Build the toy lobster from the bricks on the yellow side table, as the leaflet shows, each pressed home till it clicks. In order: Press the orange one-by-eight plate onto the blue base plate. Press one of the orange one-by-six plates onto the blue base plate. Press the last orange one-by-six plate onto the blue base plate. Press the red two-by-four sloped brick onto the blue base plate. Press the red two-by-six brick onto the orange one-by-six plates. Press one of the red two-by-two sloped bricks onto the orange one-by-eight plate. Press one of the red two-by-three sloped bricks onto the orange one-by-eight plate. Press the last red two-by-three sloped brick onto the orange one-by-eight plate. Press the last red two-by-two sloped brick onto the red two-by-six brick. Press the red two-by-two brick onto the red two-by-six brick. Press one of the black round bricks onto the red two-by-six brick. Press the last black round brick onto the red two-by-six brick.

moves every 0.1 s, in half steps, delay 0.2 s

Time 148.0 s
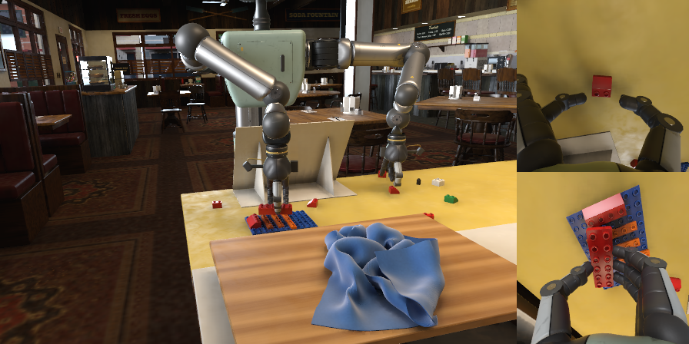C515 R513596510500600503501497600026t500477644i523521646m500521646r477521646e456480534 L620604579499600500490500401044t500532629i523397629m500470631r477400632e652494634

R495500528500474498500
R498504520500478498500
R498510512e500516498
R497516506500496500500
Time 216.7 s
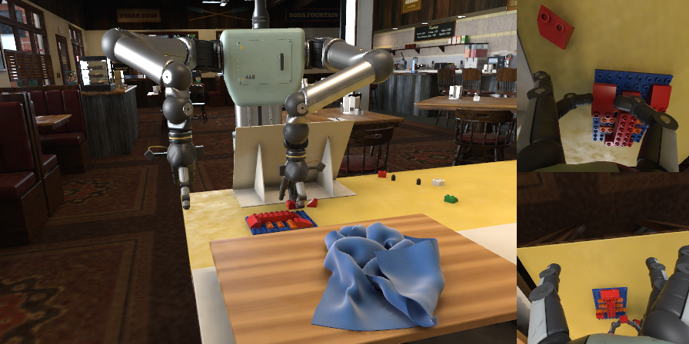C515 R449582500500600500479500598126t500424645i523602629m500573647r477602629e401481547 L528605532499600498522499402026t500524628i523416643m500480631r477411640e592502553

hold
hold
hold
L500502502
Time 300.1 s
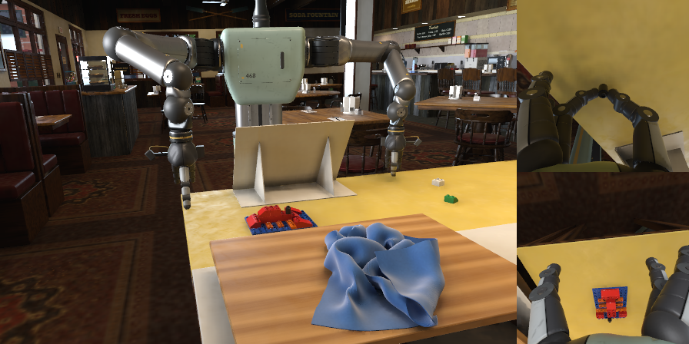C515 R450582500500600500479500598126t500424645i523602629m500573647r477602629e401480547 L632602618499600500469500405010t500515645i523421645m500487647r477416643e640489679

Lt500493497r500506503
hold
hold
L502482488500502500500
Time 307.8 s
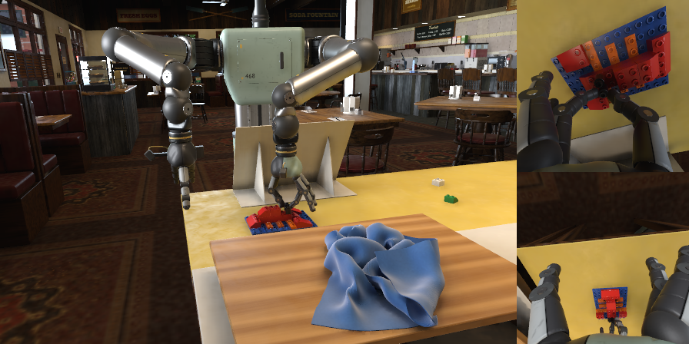C515 R449582500500600500479500598126t500424645i523602629m500573647r477602629e401480547 L520598521501600501403500524010t500515645i523421645m500487647r477422645e579494549

L502500502
hold
L502502500
hold
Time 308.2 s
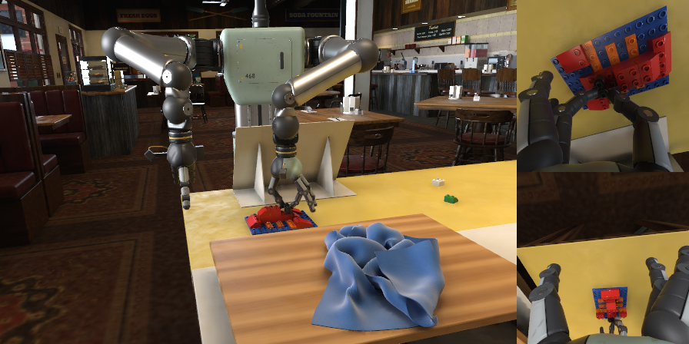C515 R449582500500600500479500598126t500424645i523602629m500573647r477602629e401480547 L520599521501600501403500524010t500515644i523421645m500487647r477422645e579494549

L502498502
hold
hold
hold
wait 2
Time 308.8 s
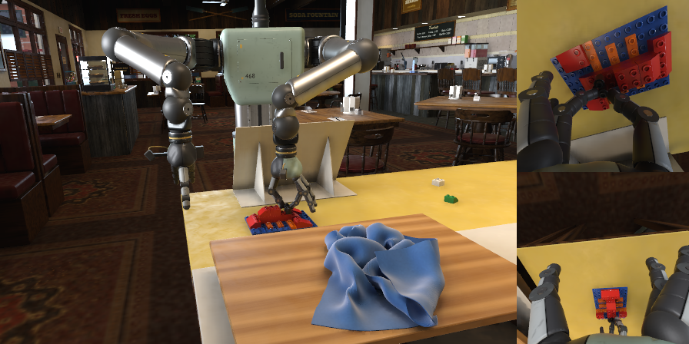C515 R449582500500600500479500598126t500424645i523602629m500573647r477602629e401480547 L520599521501600501403500524010t500515644i523421645m500487647r477422645e579494549

hold
L502500502
L502504502
L502506502
L502506502
L502506500
hold
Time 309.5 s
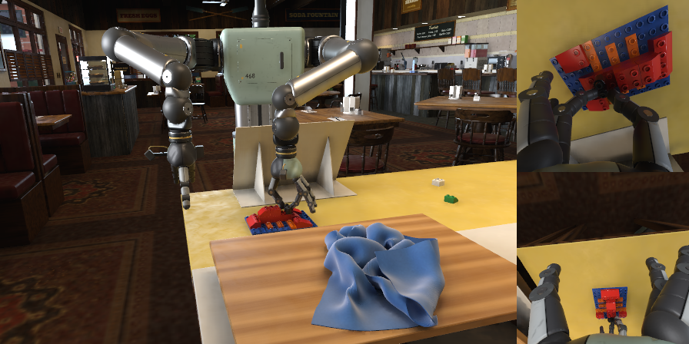C515 R449582500500600500479500598126t500424645i523602629m500573647r477602629e401480547 L520599521501600501403500524010t500515644i523421645m500487647r477422645e578494549

hold
L504504503
hold
L502506502
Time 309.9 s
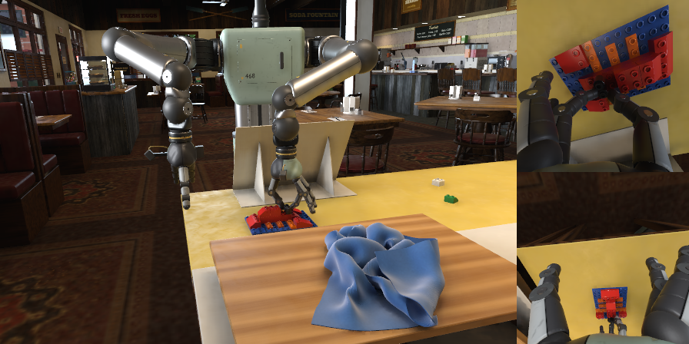C515 R449582500500600500479500598126t500424645i523602629m500573647r477602629e401480547 L520600521501600501403500524010t500515644i523421645m500487646r477422645e578494549

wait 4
L504506501
hold
hold
L502504502t500495499m500508498
L502502502t500499500m500502500
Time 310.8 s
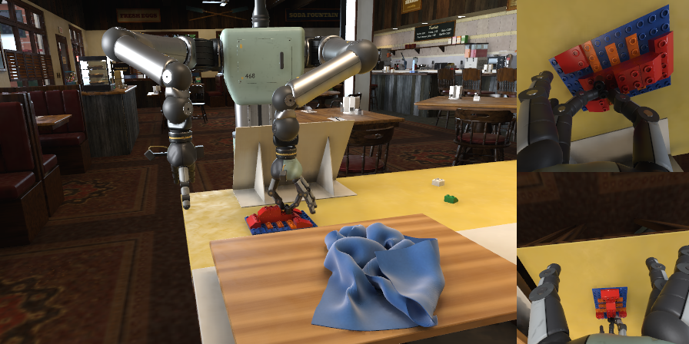C515 R449582500500600500479500598126t500424645i523602629m500573647r477602629e401480547 L520600521501600501403500524010t500515644i523421645m500487646r477422645e578494549

L504502503t500501500m500499500
L503500505
L503498505t500501500
L501496504t500501500m500499500
L501494504t500502500m500498500
L501492504
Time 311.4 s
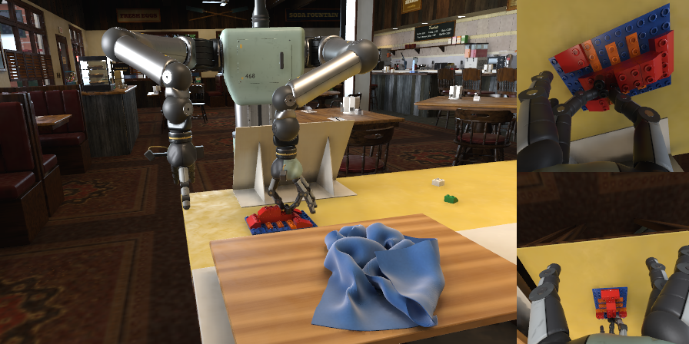C515 R449582500500600500479500598126t500424645i523602629m500573647r477602629e401480547 L520600521501600501403500524013t500517645i523421645m500486647r477422645e579494549

L503488505t500501500i500497499r500497499
L503486505i500487493m500498500r500487493
L502482502i500483489r500486492
L502476502i500485490r500486492
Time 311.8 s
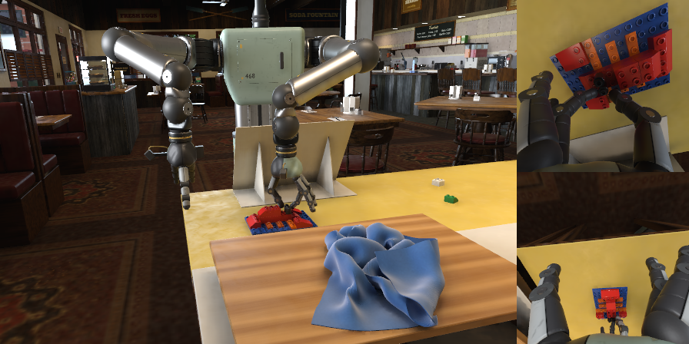C515 R449582500500600500479500598126t500424645i523602629m500573647r477602629e401480547 L520598521501600501403500524016t500518645i523420645m500484647r477420644e580493549

L502472502t500501500r500488491
L501474504i500491493r500490492
L502484502r500492494
hold
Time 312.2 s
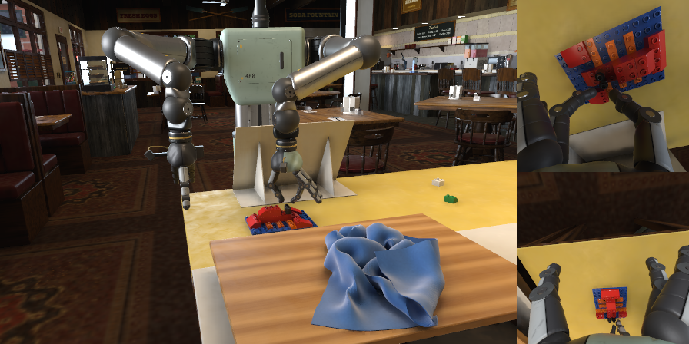C515 R449582500500600500479500598126t500424645i523602629m500573647r477602629e401480547 L520593521501600501403500524018t500518645i523403634m500483647r477404635e581490550

Li500498498
hold
L504496503t500502500m500498500
L506480503t500505500i500498498m500494500
